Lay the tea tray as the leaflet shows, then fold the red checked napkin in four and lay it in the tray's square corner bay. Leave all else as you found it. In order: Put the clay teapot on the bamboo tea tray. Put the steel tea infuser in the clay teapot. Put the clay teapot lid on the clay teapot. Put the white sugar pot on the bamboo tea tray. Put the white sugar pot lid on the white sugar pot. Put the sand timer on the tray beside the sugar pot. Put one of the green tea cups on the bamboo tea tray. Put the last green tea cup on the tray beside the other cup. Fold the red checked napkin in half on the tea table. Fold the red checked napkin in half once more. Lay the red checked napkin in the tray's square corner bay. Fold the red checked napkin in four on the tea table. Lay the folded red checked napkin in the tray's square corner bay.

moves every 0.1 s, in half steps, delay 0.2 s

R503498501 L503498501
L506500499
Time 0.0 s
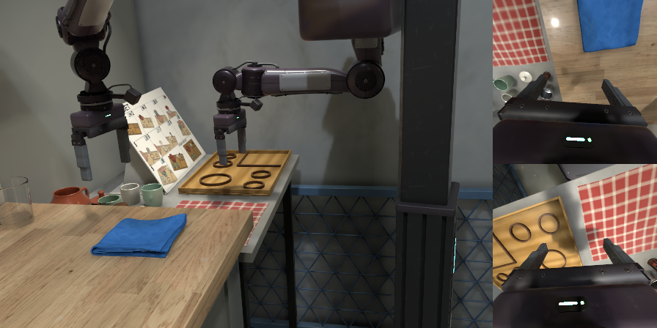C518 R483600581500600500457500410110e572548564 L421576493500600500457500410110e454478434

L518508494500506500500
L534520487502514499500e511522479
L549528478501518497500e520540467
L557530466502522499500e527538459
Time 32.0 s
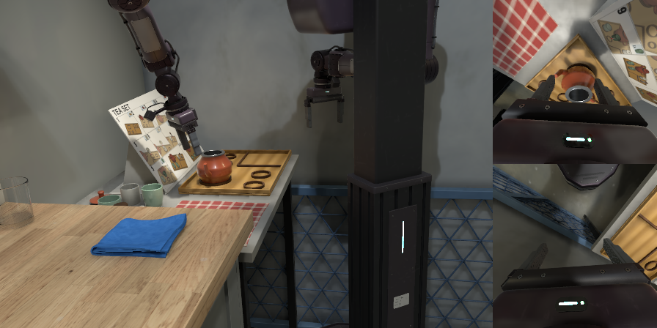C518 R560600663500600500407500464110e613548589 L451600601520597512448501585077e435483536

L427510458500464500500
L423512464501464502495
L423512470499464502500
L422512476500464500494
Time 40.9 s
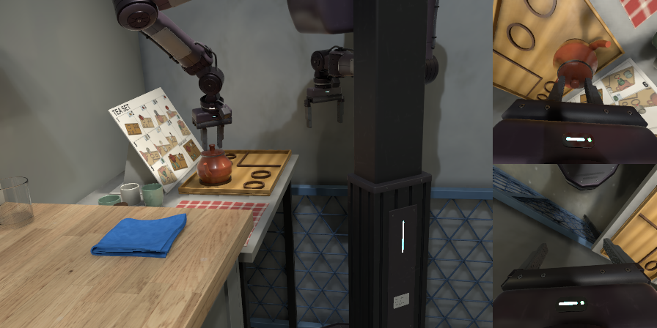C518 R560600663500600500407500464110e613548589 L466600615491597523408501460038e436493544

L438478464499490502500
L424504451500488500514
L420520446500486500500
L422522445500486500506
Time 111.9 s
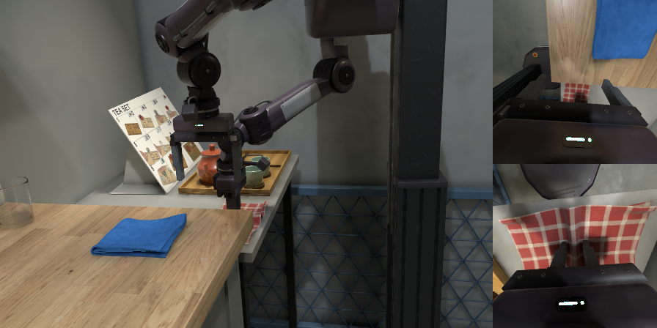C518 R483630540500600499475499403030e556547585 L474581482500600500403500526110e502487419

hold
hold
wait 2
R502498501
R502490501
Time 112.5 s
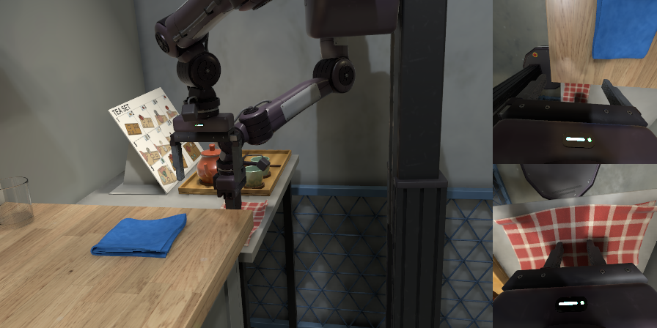C518 R483630540500600500475500403046e556547585 L474581482500600500403500526110e502487419

R503488503500496502500
R502494508500488502500
R502502508500486500500
R503510503
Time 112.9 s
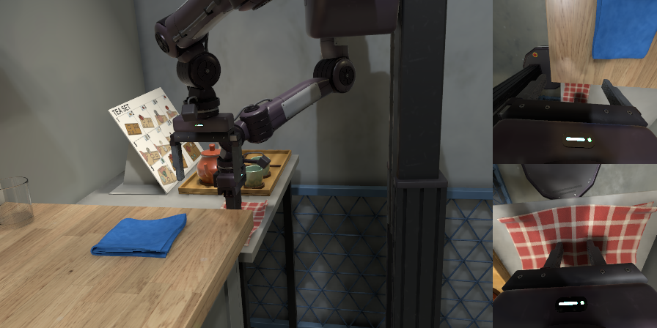C518 R483628540500600500477500403046e557548586 L474581482500600500403500526110e502487419

R502510500
hold
R502502501
R503502503500500500490
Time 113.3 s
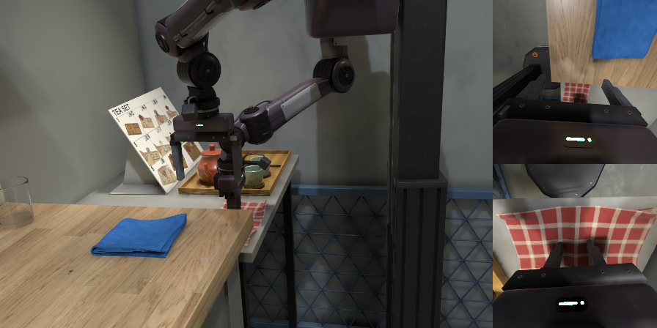C518 R483630541500600500482500402046e556548586 L474581482500600500403500526110e502487419

R503502503500500500490
R502502501500500500490
hold
R502502501500500500493
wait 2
R503502503498500500504
hold
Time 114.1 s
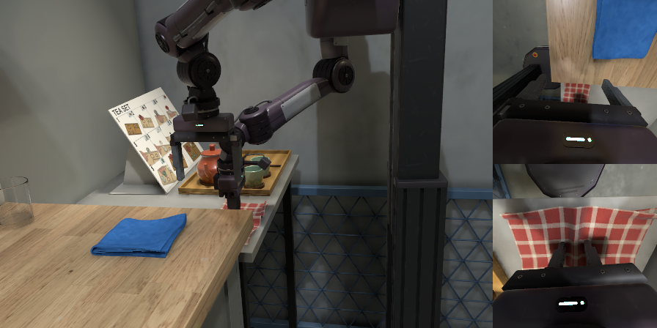C518 R483630541500600500482500402037e556548586 L474581482500600500403500526110e502487419

R502502501500500500500
hold
hold
R502502501500500500490
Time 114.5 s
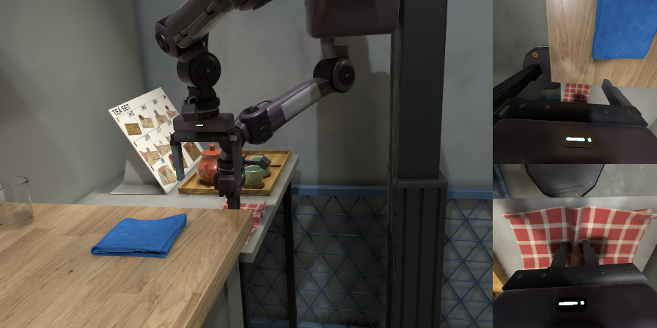C518 R483630541500600500482500402030e556548586 L474581482500600500403500526110e502487419

R502502501500500500490
R502502501500500500490
hold
R502502501500500500492
hold
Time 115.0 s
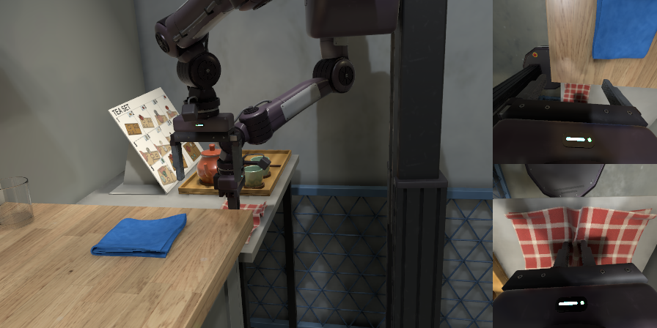C518 R483630541500600500482500402021e556548586 L474581482500600500403500526110e502487419

hold
hold
R503502503500500500493
R503502503500500500493
hold
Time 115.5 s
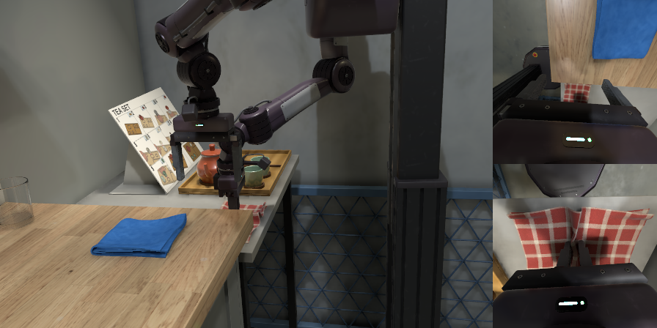C518 R483630541500600500482500402008e556548586 L474581482500600500403500526110e502487419

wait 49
R503484503
R503462503
R502436501
R502418501
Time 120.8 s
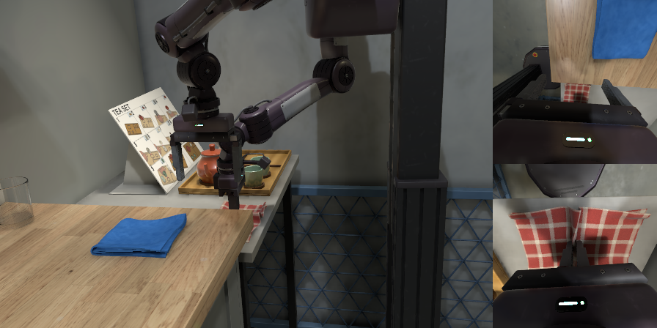C518 R483628541500600500482500402007e556548587 L474581482500600500403500526110e502487419

R502404501
R502398501
R502406501
R502420501
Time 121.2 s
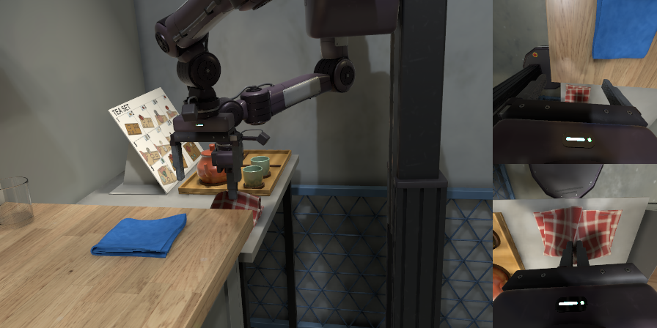C518 R483611541500600500483500402007e557548592 L474581482500600500403500526110e502487419

R500442502
R500464502
R502484501
hold
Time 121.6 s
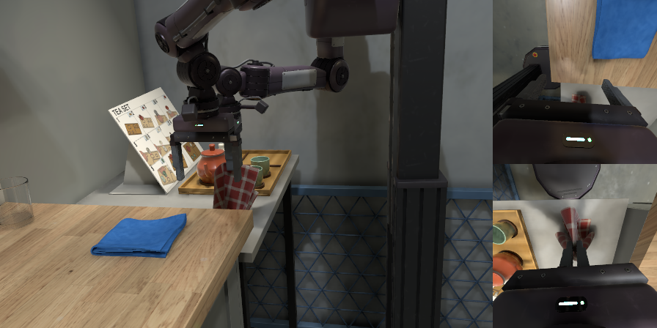C518 R483594541500600500482500402007e554548596 L474581482500600500403500526110e502487419

hold
R502498501
hold
hold
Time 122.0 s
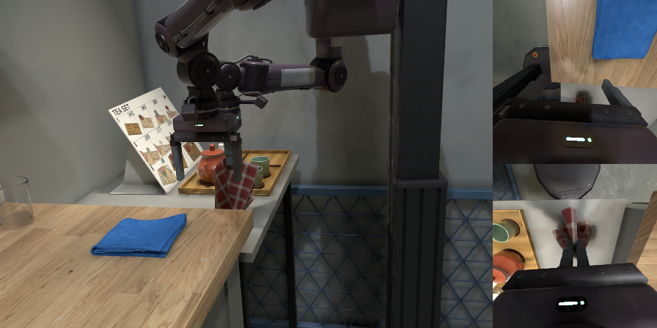C518 R483592541500600500482500402007e553548596 L474581482500600500403500526110e502487419

hold
hold
hold
hold
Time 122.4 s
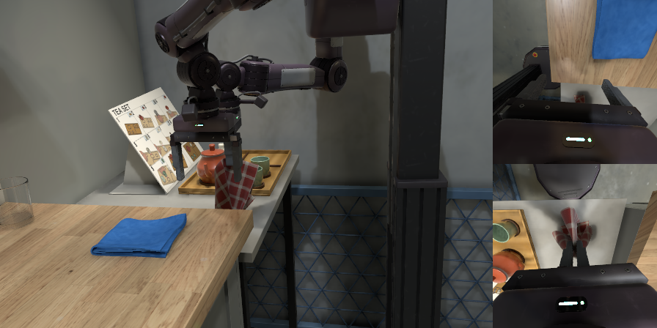C518 R483592541500600500482500402007e553548596 L474581482500600500403500526110e502487419

R483504508499502504500
R462510513502502508500
R443520520503502514500
R430528523504502517500
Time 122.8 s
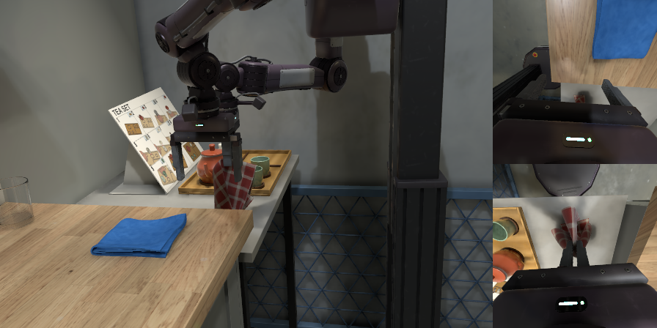C518 R480593542498600500481500402007e553548596 L474581482500600500403500526110e502487419

R428538526504502517500
R432544525503502520500
R437550521503502520500
R443556520504502517500
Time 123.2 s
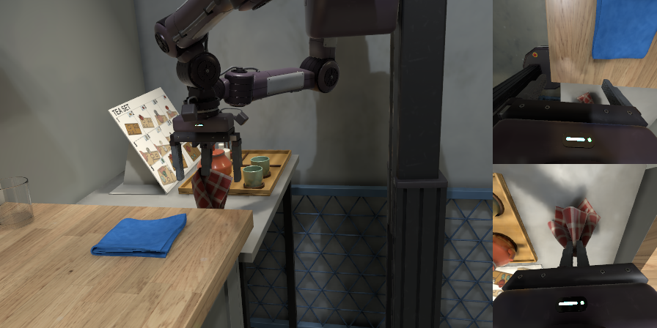C518 R465600547486599504480501402007e547547595 L474581482500600500403500526110e502487419

R447562519502504516500
R451566520501504514500
R459566516501504512500
R463560515501502512500
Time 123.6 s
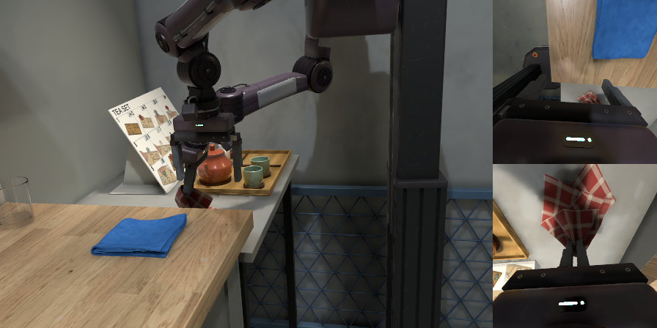C518 R452614551474596506478500403007e543547594 L474581482500600500403500526110e502487419

R474546510500502510500
R483528508499502506527
R495512503
R500502502500500502500
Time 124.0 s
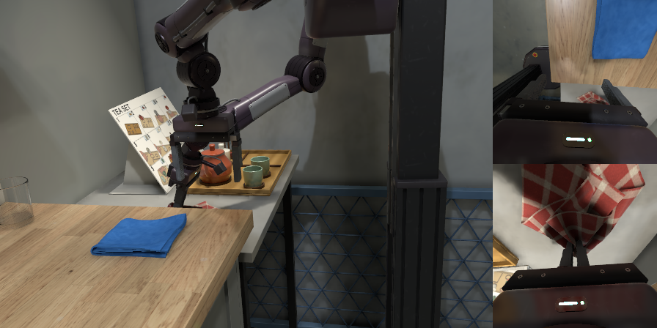C518 R444626553468594508475500403007e538545590 L474581482500600500403500526110e502487419

hold
hold
hold
hold
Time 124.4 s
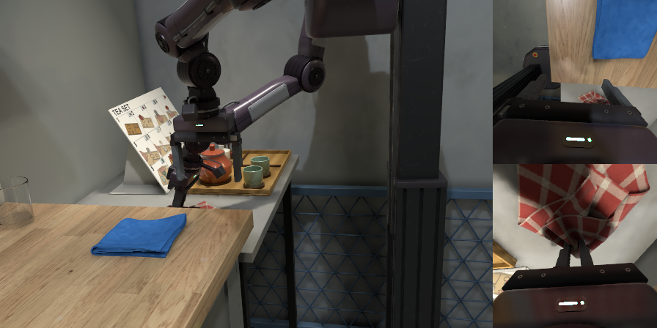C518 R443627554467594508475500403024e537545589 L474581482500600500403500526110e502487419

hold
R502494501
R505480503501496498500
R509460504501490498500
R518438506503482495500
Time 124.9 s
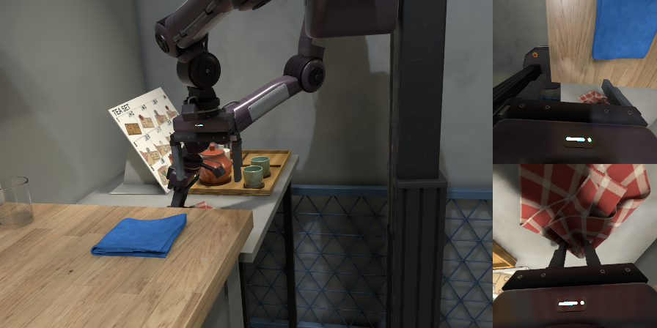C518 R443626554467594508475500403034e537545589 L474581482500600500403500526110e502487419

R529426509506474492500
R529446507506468492500
R522476505504466491497
R521492503504464491500
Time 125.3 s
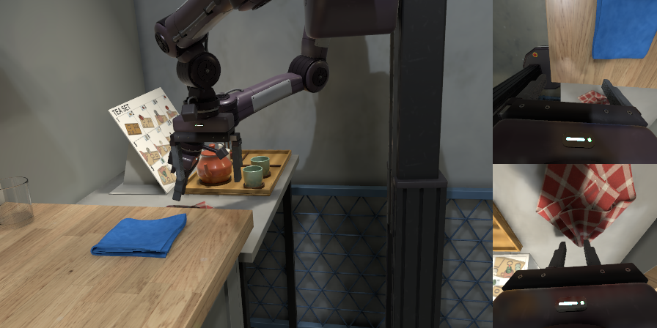C518 R447614555469595507489503401034e541546595 L474581482500600500403500526110e502487419

R523494503504464493500
R530494505504464493500
R532494507504464493500
R533494508504464493500
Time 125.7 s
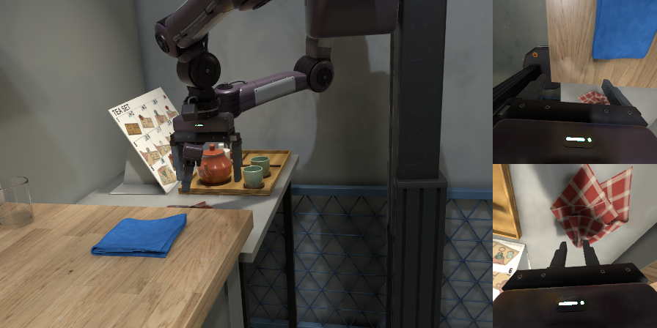C518 R451610555474597502516507402031e545547598 L474581482500600500403500526110e502487419

R532496507504464491500 L503500503500500500493
R532496507504466491500 L504504516
R532494507502466493497 L506508532500498500474
R533494508502464493500 L509516555
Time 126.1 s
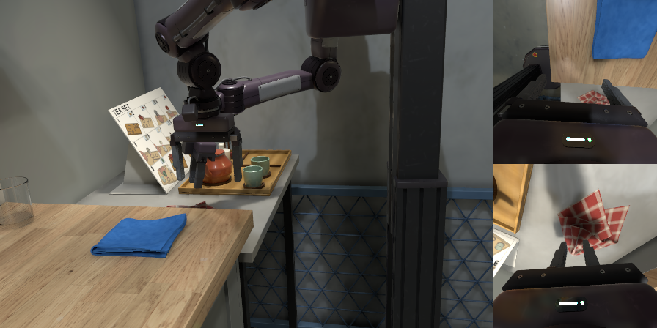C518 R458609557480598499543508410031e550547599 L474581482500600500403500526110e502487419

R533496508504464491500 L515526577498498500460
R533496508504464491500 L514536585498498500473e442540566
R533494508504464493500 L512546584500500500467e449540570
R534494506504464493500 L510556574
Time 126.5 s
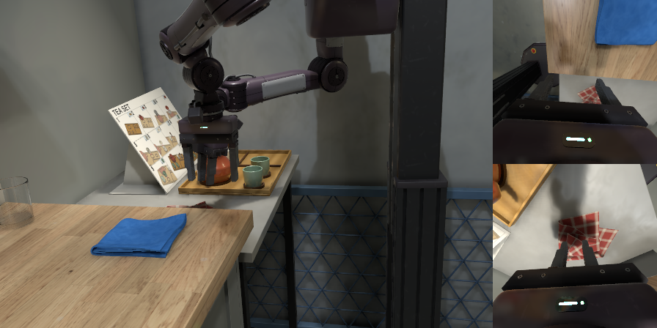C518 R465608558486599497567507426028e554548598 L476585494500600500403500524075e494493427

R534494506504464493497 L509564564500500500480
R534494506504464491500 L506562550
R532496507504466491500 L505556538500500502495
R530496505502468493500 L504540526
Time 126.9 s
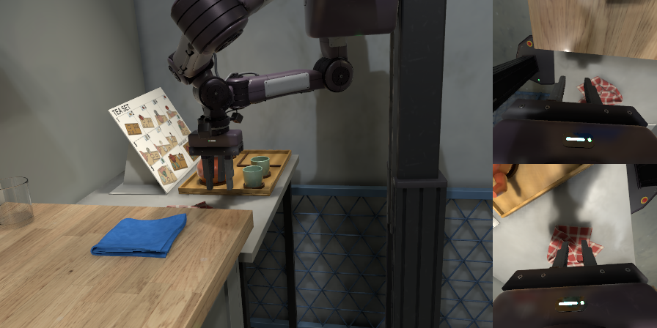C518 R472607559493600497585505448025e558548596 L477598510501600499403501524029e485503442

R526496506503472495500 L502522516
R520496505503480495500 L502508508
R514498505501488498500
hold
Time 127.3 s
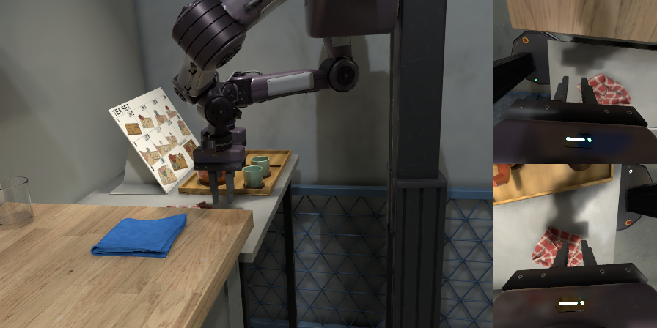C518 R479607560498600499595501470025e561548594 L478607516500600499403500524024e484509448

hold
R502498500
hold
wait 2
R500508498500506500500
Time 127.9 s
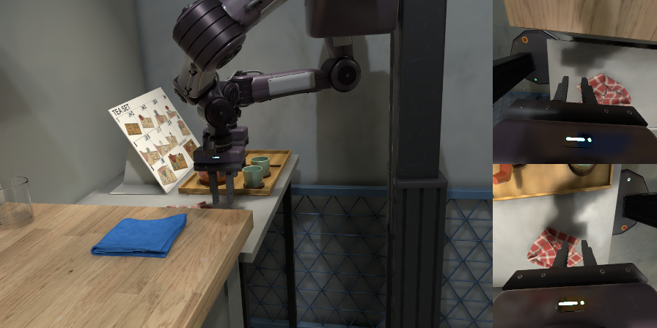C518 R480606561500600499597500475025e562548593 L478607516500600500403500524024e484509448

R499520494500512500500
R496536491500522500500
R492546485500530500500
R489552482500534500500
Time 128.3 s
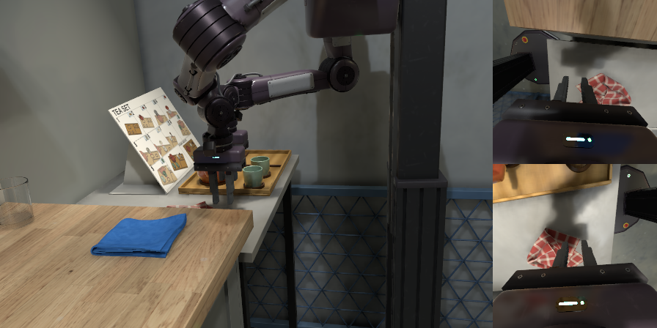C518 R480610560500600500595500469025e561548594 L478607516500600500403500524024e484509448

R492554483502536500500
R494548485500534500500
R495540487500528500500
R496530491500520500500
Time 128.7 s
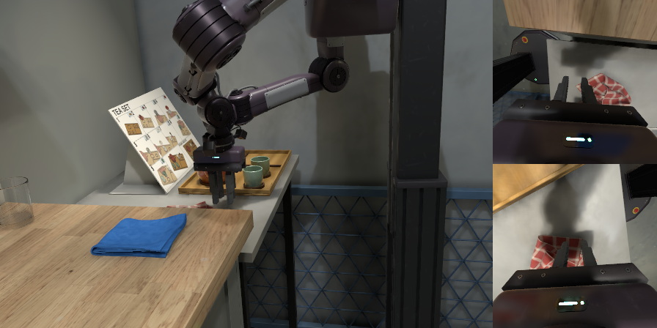C518 R477622556501600501584500445025e555548597 L478607516500600500403500524024e484509448

R499522494500510500500
R500520498499504502500
R502518500499502502491
R500510502500500500500
